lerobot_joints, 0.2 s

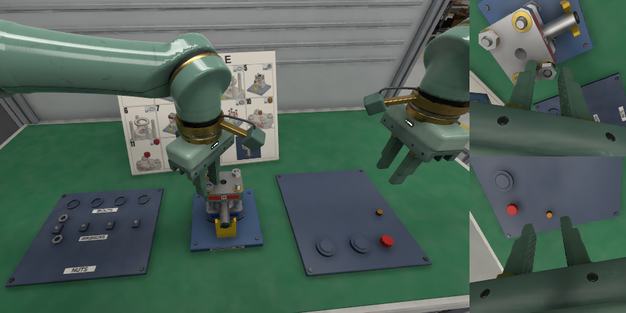R joints 125 59 -105 110 -113 111 -81, 469 -295 142, 0 0 -100, 100 8 0, 30. L joints 121 21 -103 104 -103 97 -74, 456 50 119, 1 0 -100, -82 57 -1, 26. Torso joints 258. Base. Camera 184 0 431, 75 0 -67, 0 -100 0
{"right_j1.pos": 125.5, "right_j2.pos": 59.2, "right_j3.pos": -105.3, "right_j4.pos": 110.2, "right_j5.pos": -112.7, "right_j6.pos": 111.4, "right_j7.pos": -81.4, "right_grip.pos": 27, "left_j1.pos": 121.2, "left_j2.pos": 20.7, "left_j3.pos": -102.6, "left_j4.pos": 103.9, "left_j5.pos": -102.9, "left_j6.pos": 96.9, "left_j7.pos": -74.1, "left_grip.pos": 24, "t1.pos": 257.9, "forward.pos": 0.0, "left.pos": 0.0, "turn_left.pos": 0.0}

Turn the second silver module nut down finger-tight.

{"right_j1.pos": 125.5, "right_j2.pos": 59.2, "right_j3.pos": -105.3, "right_j4.pos": 110.2, "right_j5.pos": -112.7, "right_j6.pos": 111.4, "right_j7.pos": -81.4, "right_grip.pos": 27, "left_j1.pos": 120.5, "left_j2.pos": 20.8, "left_j3.pos": -101.8, "left_j4.pos": 103.9, "left_j5.pos": -103.8, "left_j6.pos": 97.9, "left_j7.pos": -59.1, "left_grip.pos": 24, "t1.pos": 257.9, "forward.pos": -0.1, "left.pos": 0.0, "turn_left.pos": 0.0}
